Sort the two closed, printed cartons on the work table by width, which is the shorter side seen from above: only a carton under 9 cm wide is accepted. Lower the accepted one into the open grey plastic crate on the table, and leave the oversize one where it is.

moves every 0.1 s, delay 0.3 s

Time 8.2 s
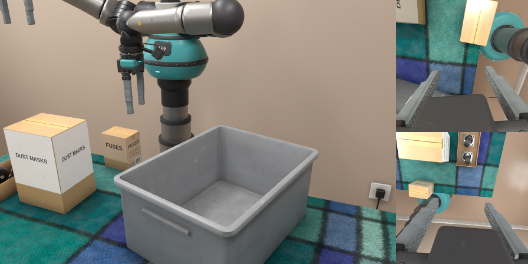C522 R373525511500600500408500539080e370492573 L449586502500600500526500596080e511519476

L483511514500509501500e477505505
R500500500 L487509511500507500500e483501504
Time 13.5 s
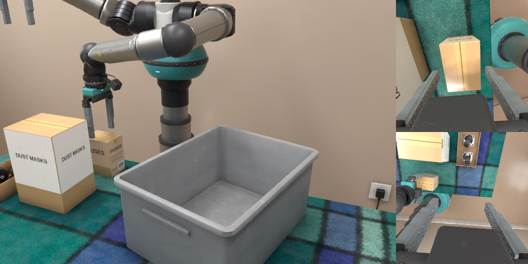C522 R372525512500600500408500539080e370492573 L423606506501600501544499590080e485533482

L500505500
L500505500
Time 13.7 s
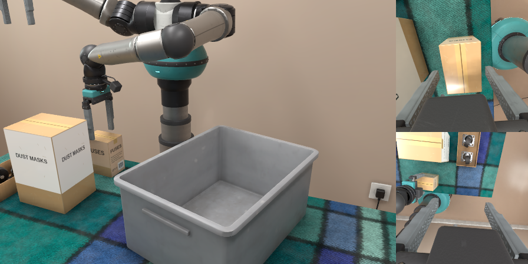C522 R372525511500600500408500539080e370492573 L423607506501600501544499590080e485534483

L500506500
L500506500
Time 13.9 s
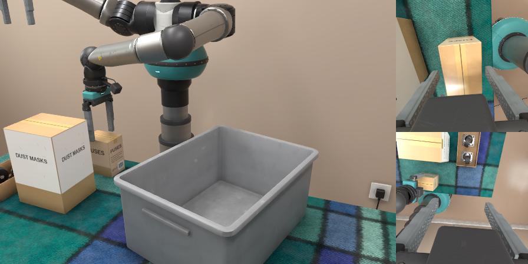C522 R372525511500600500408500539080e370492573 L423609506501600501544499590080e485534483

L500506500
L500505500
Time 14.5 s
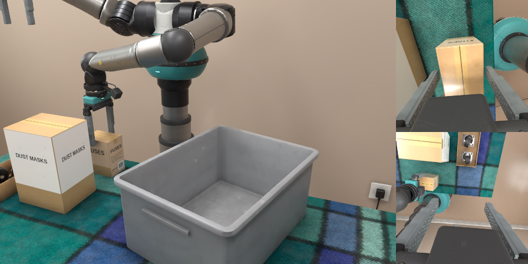C522 R372525511500600500408500539080e370492573 L423612506501600501544499590080e484536483

L500506500
L500506500
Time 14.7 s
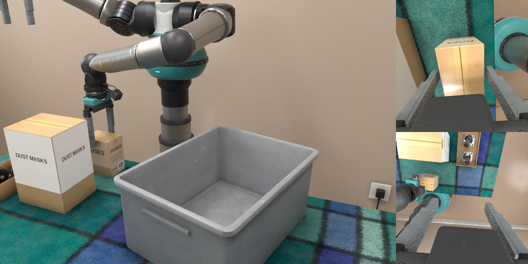C522 R372525511500600500408500539080e370492573 L423614506501600501544499590080e484537483

L500506500e498499501
L500506500
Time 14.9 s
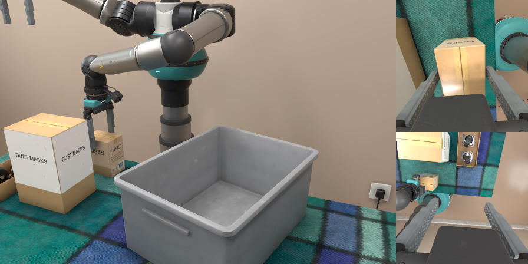C522 R372525511500600500408500539080e370492573 L423615506501600501544499590080e484538483

L500505500
L500506500
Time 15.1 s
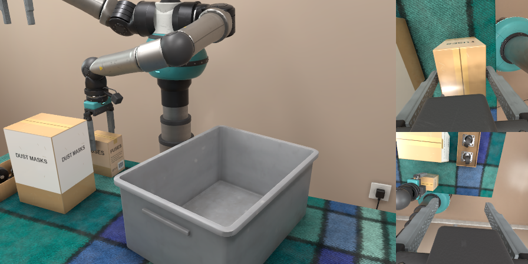C522 R372525511500600500408500539080e370492573 L423616506501600501544499590080e484538484

L500506500
L500506500
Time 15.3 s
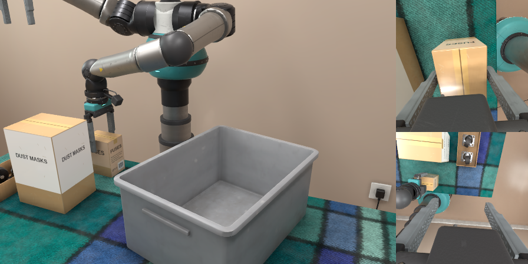C522 R372525511500600500408500539080e370492573 L423617506501600501544499590080e484538484

L500506500
L500505500
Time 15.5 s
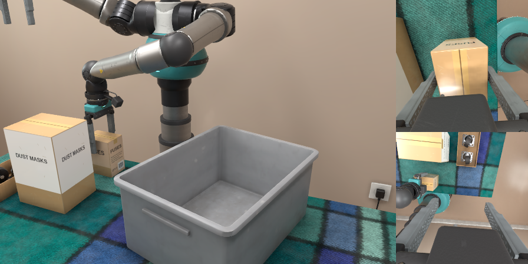C522 R372525511500600500408500539080e370492573 L423619506501600501544499590080e484539484

L500505500
L500506500
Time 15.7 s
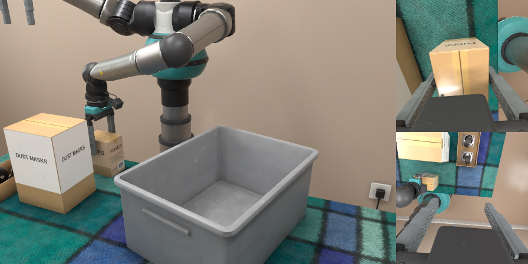C522 R372525512500600500408500539080e370492573 L423620506501600501544499590080e484540484

L499506500
L499505499
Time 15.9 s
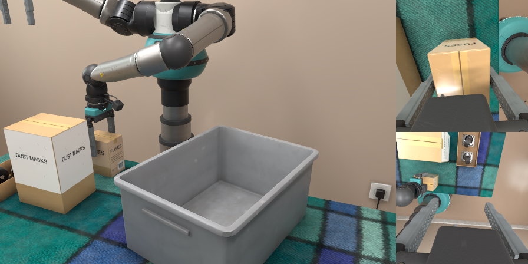C522 R372525511500600500408500539080e370492573 L423621506501600501544499590080e484541484

L500505499
L501505499
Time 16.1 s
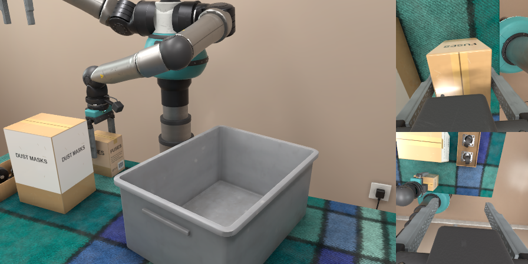C522 R372525511500600500408500539080e370492573 L423622506501600501544499590080e483542485

hold
L500502499
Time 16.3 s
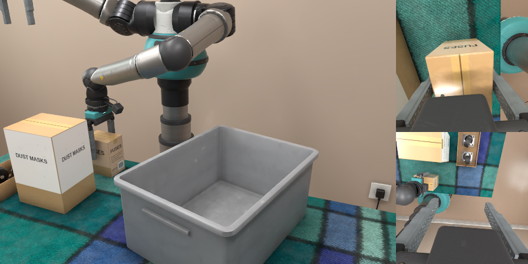C522 R372525511500600500408500539080e370492573 L423624506501600501544499590080e483542485

L500501500
hold
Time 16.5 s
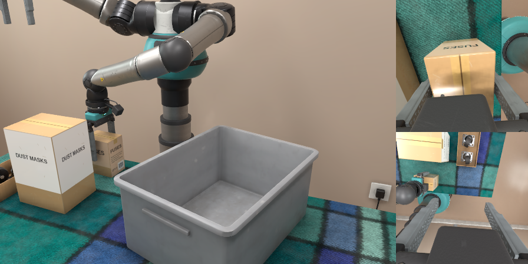C522 R372525511500600500408500539080e370492573 L423625506501600501544499590080e483543485

hold
L500500500500500500460
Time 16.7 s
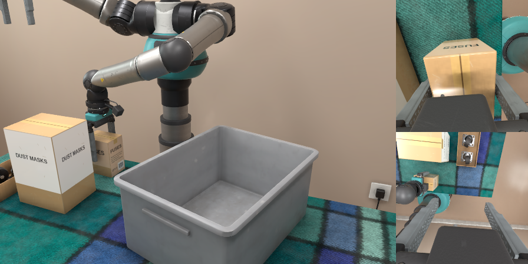C522 R372525511500600500408500539080e370492573 L423625506501600501544499590080e483543485

L500500500500500500460
L500500500500500500460
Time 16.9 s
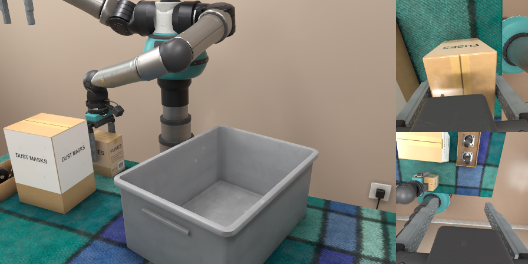C522 R372525511500600500408500539080e370492573 L423625506501600501544499590080e483543485

L500500500500500500460
L500500500500500500490
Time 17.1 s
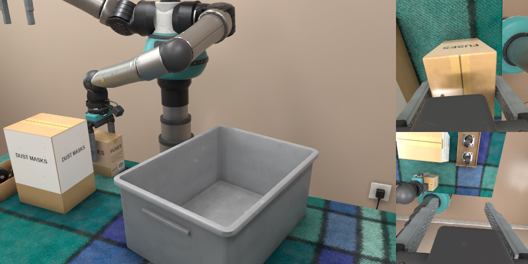C522 R372525511500600500408500539080e370492573 L423625506501600501544499590070e483543485

L500500500500500500490
L500500500500500500490
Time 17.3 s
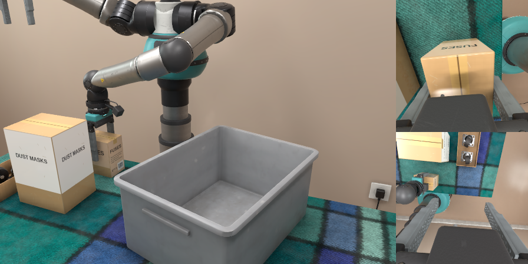C522 R372525511500600500408500539080e370492573 L423625506501600500544499590070e483543485

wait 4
L500494500
L500487500
L499480500
L500474500
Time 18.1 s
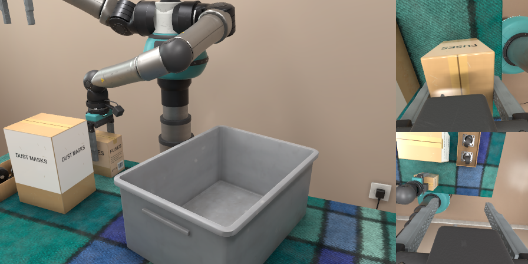C522 R372525511500600500408500539080e370492573 L423625506501600500544499590070e484542485

L502468500
L503464500
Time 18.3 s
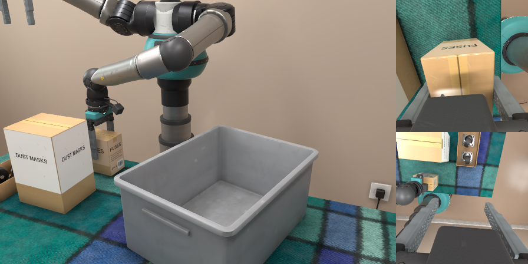C522 R372525511500600500408500539080e370492573 L423621506500600500544499590070e484540484

L503462499
L503461498e504474496
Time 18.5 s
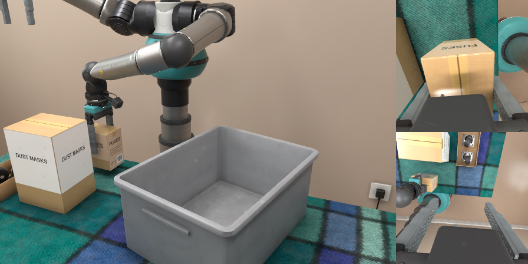C522 R372525511500600500408500539080e370492573 L423615506500600500544500590070e485537483

L505461497
L507461496500499500500
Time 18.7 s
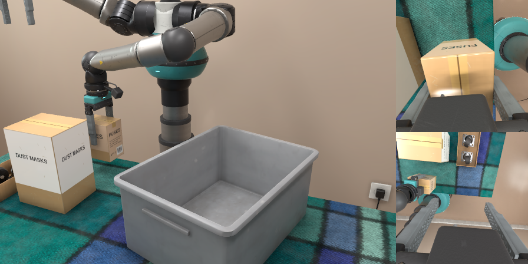C522 R372525511500600500408500539080e370492573 L424607506500600500544500590070e486532482

L509461494500496500500
L512463492500493500500
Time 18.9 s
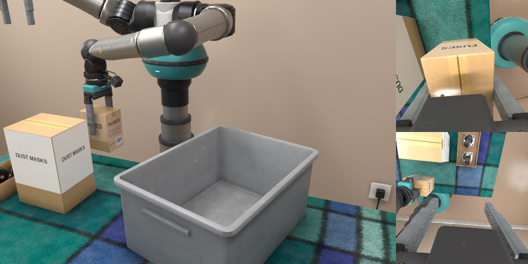C522 R372525511500600500408500540080e370493573 L425599505500600500544500590070e487526481

L514465491500492499500
L517467489500491499500
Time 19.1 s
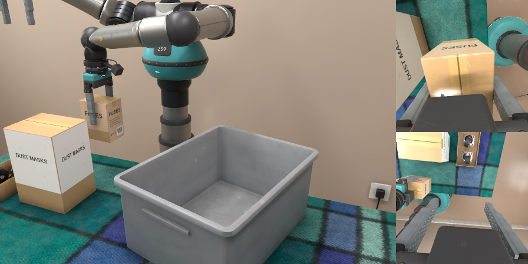C522 R372525511500600500408500539080e370493573 L426590504500600500543500591070e490522480

L520470486501490500500
L524473484501489500500
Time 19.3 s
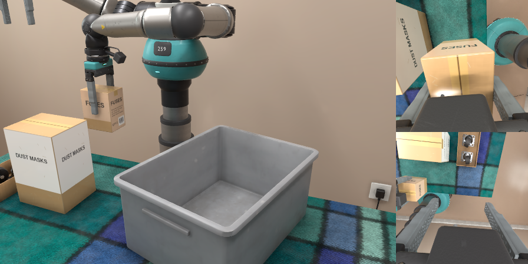C522 R372525511500600500408500539080e370493573 L429582502500600500537500593070e494518479

L527477482500489500500
L529481480500488500500e532488498
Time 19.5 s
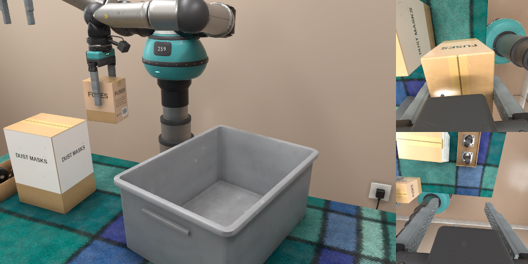C522 R372525512500600500408500539080e370493573 L433575500501600500530500595070e499515478

L530485479500487499500
L531487478500487499500
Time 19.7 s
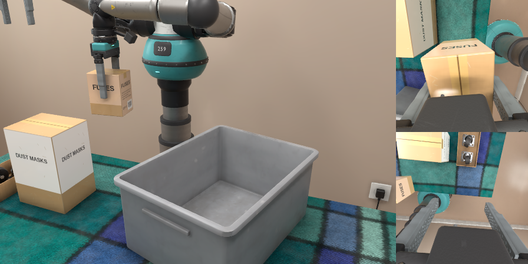C522 R372525511500600500408500539080e370493573 L439570496500600501522499597070e505513477

L531490478500487500500
L530492478500486500500
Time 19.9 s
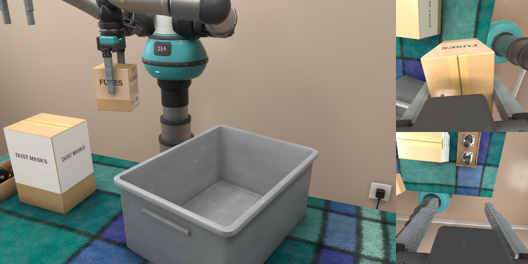C522 R372525511500600500408500539080e370492573 L445566491500600501513499599070e513510477

L530493478500486499500
L530494478500486499500
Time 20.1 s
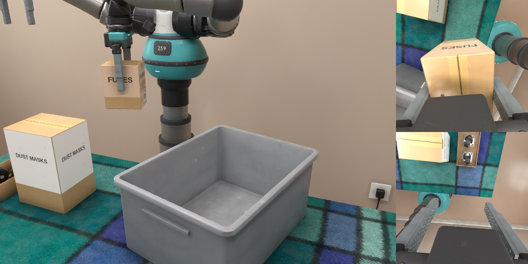C522 R372525511500600500408500539080e370492573 L452563487500600501503499600070e520510477

L530496477500486500500
L530498477499485500500e527500507
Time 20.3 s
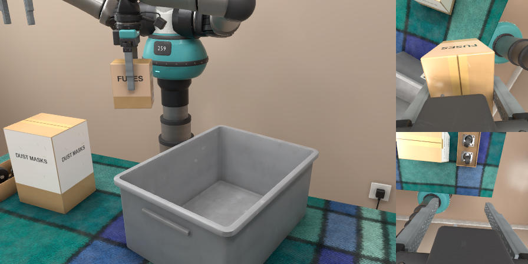C522 R373525511500600500408500539080e370492573 L458562482500600501492499600070e527510478

L529499476500485500500e526500508
L529499475500486500500
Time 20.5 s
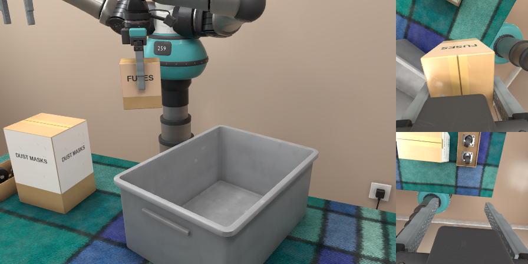C522 R372525511500600500408500539080e370492573 L465561477500600501482499598070e533511479

L529499474500486499500
L530499474500486499500
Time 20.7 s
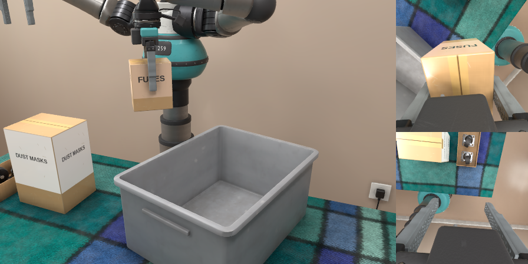C522 R373525511500600500408500539080e370492573 L471561472500600501471499596070e539511480

L530501474500487500500
L529502474499487500500
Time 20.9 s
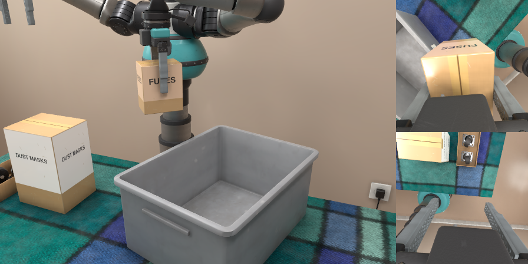C522 R372525511500600500408500539080e370492573 L477560466500600501461499592070e543512482

L528503474499487499500
L528504474500488499500
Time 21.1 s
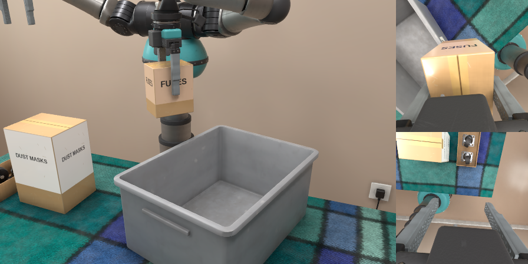C522 R372525511500600500408500539080e370492573 L484560460500600501451499587070e547513483

L527506473500489500500
L527507472499489500500e506502503
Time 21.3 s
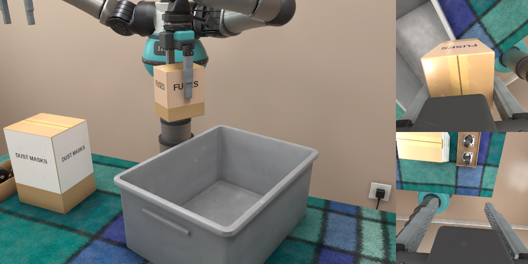C522 R373525511500600500408500539080e370492573 L490561454500600501443499582070e550514484

L527508472499490500500e504501502
L525509474499491500500e503504501
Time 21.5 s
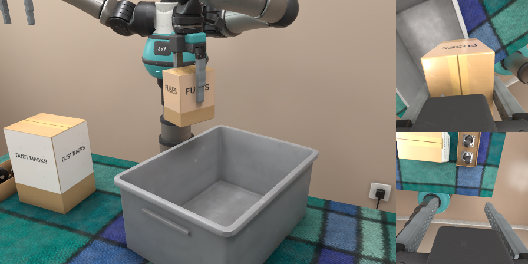C522 R372525511500600500408500539080e370492573 L496562449500600501436499577070e551516485

L521511478500493500500e500505499
L517511481500495500500e499504499
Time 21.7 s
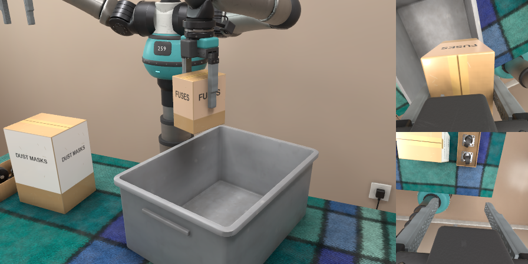C522 R372525511500600500408500539080e370492573 L502564442500600501430499571070e552516486

L511509487500497500500e499501500
L507508492499498499500e499503499
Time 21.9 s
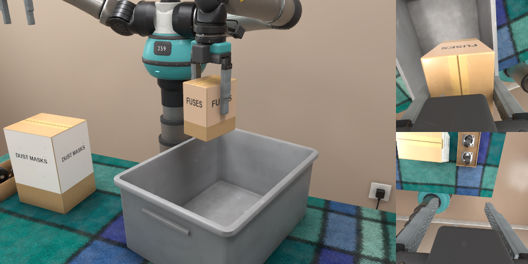C522 R372525511500600500408500539080e370492573 L507566437500600501425499567070e552517486

Le500502500
L501501499500499500500
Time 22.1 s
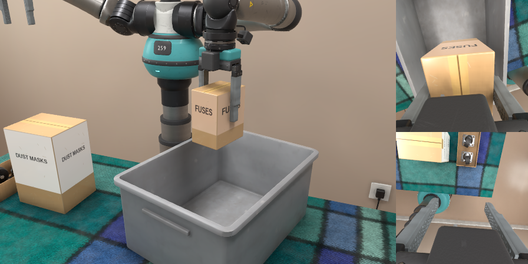C522 R372525511500600500408500539080e370492573 L511569433499600501423499564070e552517485

hold
hold
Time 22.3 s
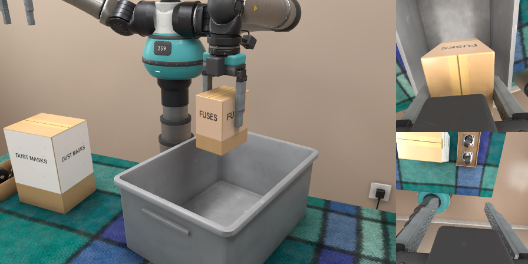C522 R372525511500600500408500539080e370492573 L512570432500600501423500563070e552518485

L500504501
L500509501
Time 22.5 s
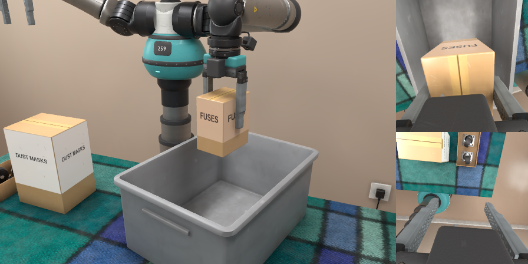C522 R372525511500600500408500539080e370492573 L512571431500600501422499563070e552518485

L500514500
L500518500
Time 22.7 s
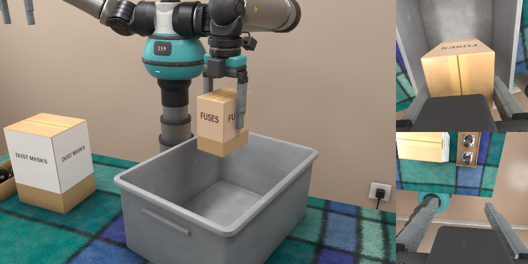C522 R372525511500600500408500539080e370492573 L512571431500600501422499563070e552518485

L501524500
L501528500
